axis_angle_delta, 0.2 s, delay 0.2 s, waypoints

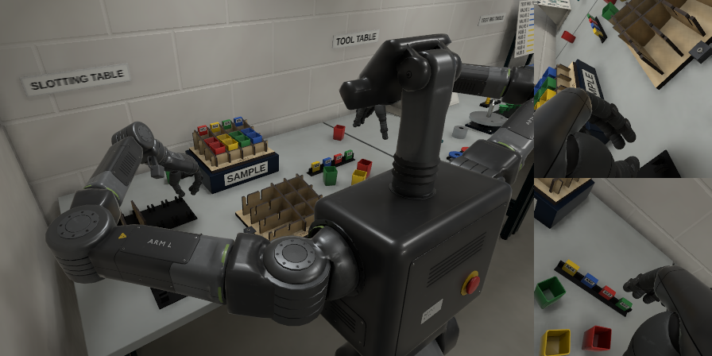R 425 -364 204, 0 0 -100, 100 0 0, 96, tips 15 -12 123, 21 106 124, 4 106 125, -13 107 122, -28 104 102. L 552 204 112, 18 -3 -98, 1 100 -3, 14, tips 15 -32 124, 24 -61 125, 7 -62 125, -10 -40 66, -21 -39 59. Base. Camera -223 430 634, 72 -45 -53, -54 -84 -1

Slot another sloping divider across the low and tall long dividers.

right position: 0.0 -0.1 0.0
left position: 4.6 9.0 -1.0; rotation: -0.48 -0.69 -0.54 2.0; gripper: 1.5; thumb: 0.0 0.0 0.0; index: 0.0 0.0 0.0; middle: 0.1 0.0 0.0; ring: 0.0 0.0 -0.1; little: 0.0 0.0 0.0
base: 0.0 0.0 0.0
